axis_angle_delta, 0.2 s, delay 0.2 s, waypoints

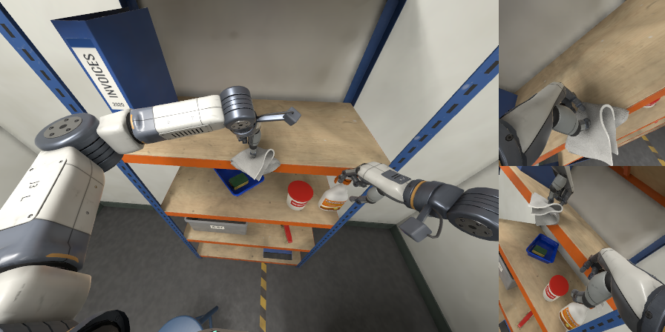R 400 -241 1287, 30 17 -94, 82 46 35, 25, tips 15 19 124, 15 75 125, 6 43 74, -10 40 66, -21 39 59. L 498 24 1321, 1 -6 -100, -100 1 -1, 7, tips 15 -31 125, 15 -62 125, 6 -43 74, -10 -40 66, -21 -39 60. Camera 118 7 1666, 67 6 -74, 8 -100 0

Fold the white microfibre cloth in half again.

right position: 0.0 0.0 0.0; gripper: 2.5; thumb: 0.0 0.0 0.0; index: 0.0 -0.1 0.0; middle: 0.0 0.0 0.0; ring: 0.0 0.0 0.0; little: 0.1 0.0 -0.1
left position: 0.6 0.0 -0.4; rotation: 0.73 0.59 0.35 0.4; gripper: 1.1; thumb: 0.0 0.3 0.1; index: -0.1 -0.3 0.0; middle: 0.0 0.0 0.0; ring: 0.0 0.0 -0.1; little: 0.0 0.0 0.1
